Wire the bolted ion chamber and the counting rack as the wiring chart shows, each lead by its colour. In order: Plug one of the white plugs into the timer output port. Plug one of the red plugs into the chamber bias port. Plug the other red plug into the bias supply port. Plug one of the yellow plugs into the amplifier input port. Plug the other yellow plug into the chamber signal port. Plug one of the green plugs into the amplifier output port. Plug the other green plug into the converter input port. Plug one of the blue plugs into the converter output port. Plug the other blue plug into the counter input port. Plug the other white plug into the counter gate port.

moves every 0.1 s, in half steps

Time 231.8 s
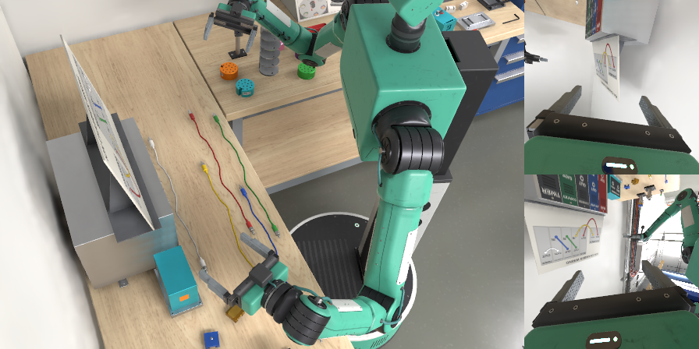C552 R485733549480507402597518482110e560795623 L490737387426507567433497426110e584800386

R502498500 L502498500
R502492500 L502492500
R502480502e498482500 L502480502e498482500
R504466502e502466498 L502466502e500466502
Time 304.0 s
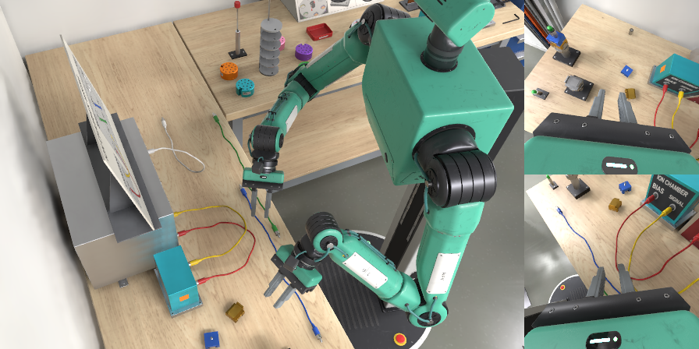C552 R513809457495577436400499506025e547791576 L518790385450578462438500579025e615806392

R545536529502462500500
R541544523502462500500
R532546511500464498500
R524544505500464498500
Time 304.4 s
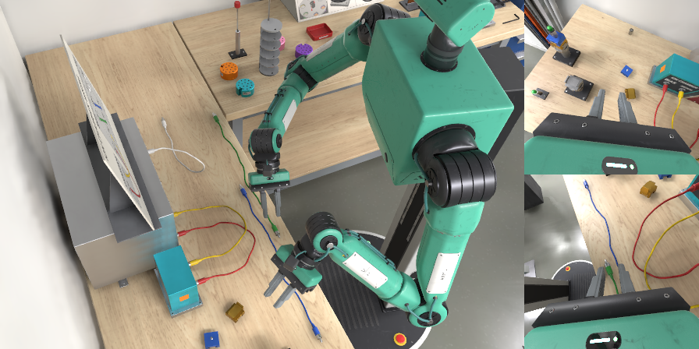C552 R521818461513577438402499479025e546788582 L518790385451578462438500579025e615806392

R516534500502468500500
R510522500502474500500
R506510500502484500500
hold
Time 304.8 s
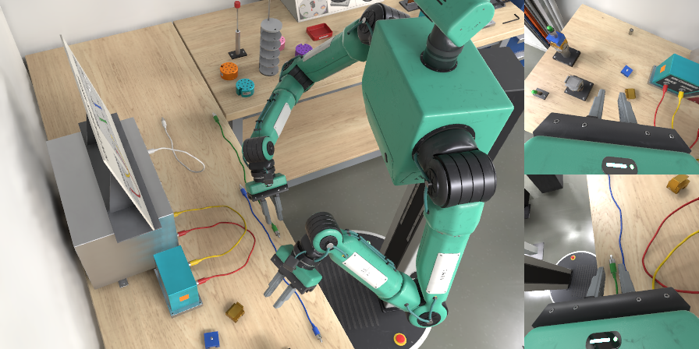C552 R523824461525578442408500460025e543787580 L518790385451578462438500579025e615806392

R502498500
hold
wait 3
R502500498
hold
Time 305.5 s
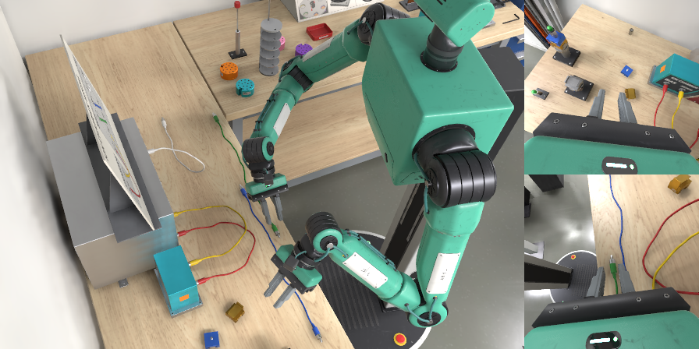C552 R523824461525578442408500460025e543787580 L518790385451578462438500579025e615806392

hold
hold
R502504494
R504512488
R506524486
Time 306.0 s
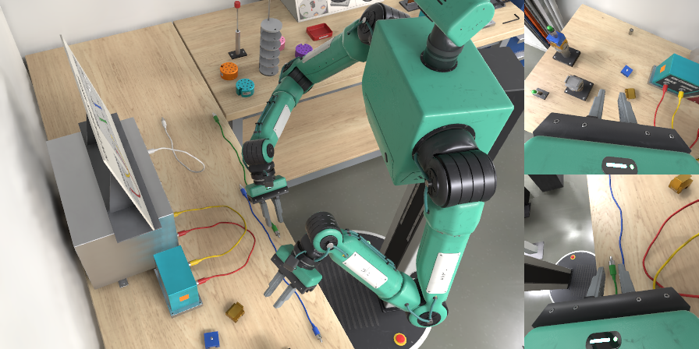C552 R523825460525578442408500460025e543788578 L518790385451578462438500579025e615806392

R504532490
R502528496
R502520498498498500500
hold
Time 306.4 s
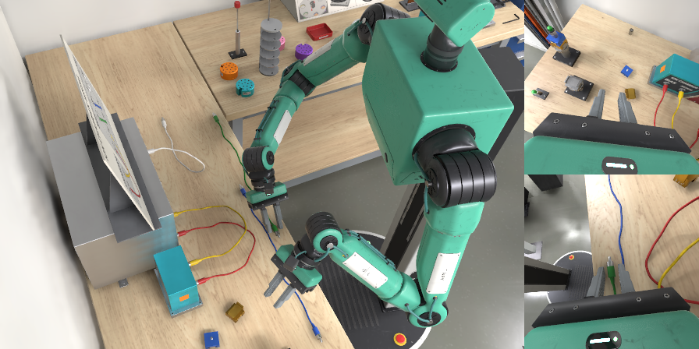C552 R524830458525577442409500459025e544789577 L518790385450578462438500579025e615806392

R504508500500500500475
hold
hold
hold
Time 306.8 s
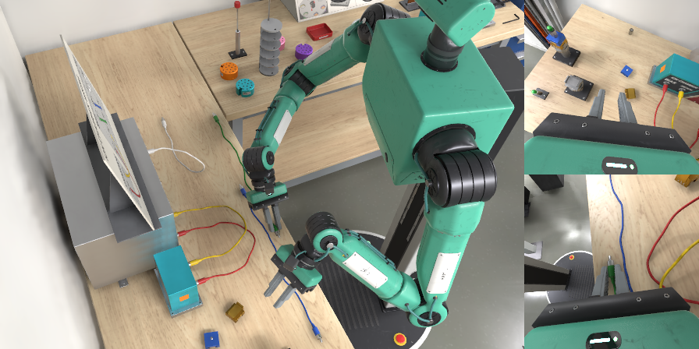C552 R524831459526577442409500459013e544789577 L518790385451578462438500579025e615806392

hold
hold
R498494498500510500500
R494480498500522500500
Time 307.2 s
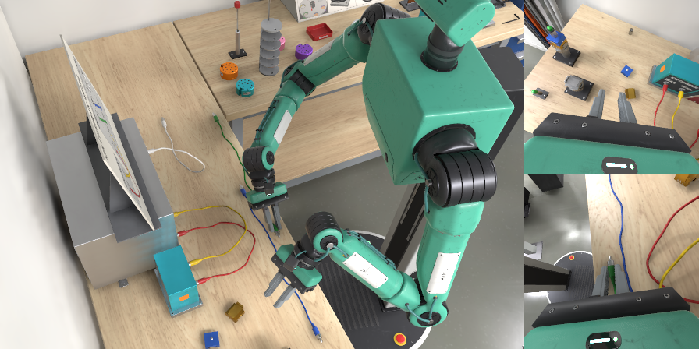C552 R524830459525577441408500462013e545789577 L518790385451578462438500579025e615806392

R488456500500530500500
R482440504500534500500
R474436505500536500500
R464440507500538500500
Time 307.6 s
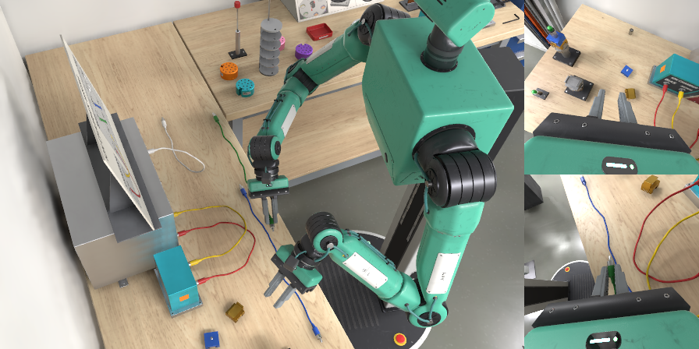C552 R519820459509577437401500485012e547789580 L518790385450578462438500579025e615806392

R454444509500538500500
R448450511500538500500
R444456513500536502500
R442460514500536502500
